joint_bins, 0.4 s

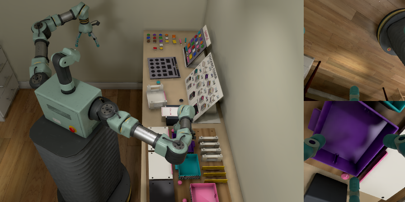R joints 103 98 -114 116 -126 97 49, 291 -519 93, 0 1 -100, -52 86 1, 91, tips 0 -54 147, 46 27 147, -46 27 146. L joints 111 43 -99 75 -120 124 -102, 561 328 309, 0 0 -100, 0 -100 0, 142, tips 0 82 147, 71 -41 147, -71 -41 147. Torso joints 351. Base. Camera -588 -769 1391, 60 31 -74, 48 -88 2

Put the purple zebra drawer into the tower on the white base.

121 125 116 128 128 105 145 164 128 128 128 128 128 128 128 128 128 128 128 128 128 128 128 128 255 128 128 128 128 128 128 128 128 128 128 128 128 128
